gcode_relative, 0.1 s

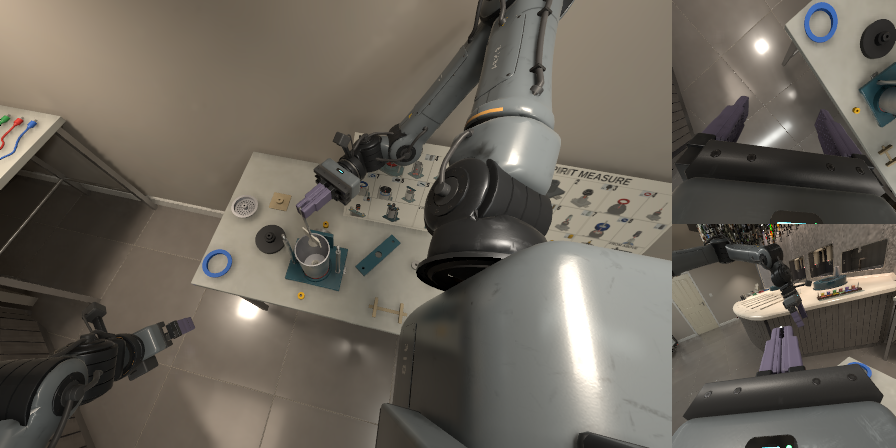R 297 -306 377, 51 86 1, 86 -51 -6, 4. L 540 -7 239, 15 -23 -96, -75 -66 4, 94. Camera 174 -61 850, 10 -43 -90, -97 -22 0

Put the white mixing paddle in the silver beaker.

T1 G91 G1 X-1.7 Y1.2 Z-0.2 A0.2 B-0.9 C0.1 S0.0
